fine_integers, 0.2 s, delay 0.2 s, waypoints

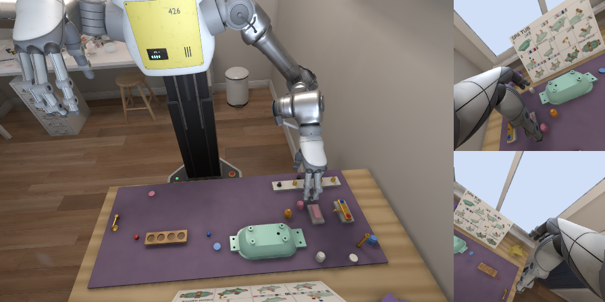R 555 -90 568, 0 0 -100, 100 0 0, 104, tips 9 -10 133, 25 112 135, 7 113 135, -11 113 131. L 529 386 186, 7 -10 -99, -99 -11 -6, 104, tips 9 10 133, 26 -112 135, 6 -113 135, -11 -43 71. Base. Camera 947 163 780, -69 1 -72, 6 100 -5
55511,-8955,56837,-22206,-22212,39,10370,877,-990,13309,2489,11225,13492,652,11268,13534,-1139,11309,13134,52885,38631,18632,23155,-20777,1846,10370,874,1010,13302,2586,-11245,13486,648,-11261,13530,-1071,-4313,7119,0,0,0

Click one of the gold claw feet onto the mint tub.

55580,-8958,56815,-22213,-22218,22,10370,878,-985,13311,2491,11221,13493,655,11266,13535,-1140,11305,13136,42854,41761,9419,24466,-20541,975,10370,877,991,13309,2591,-11245,13485,649,-11258,13531,-1073,-4313,7110,-27,9,2
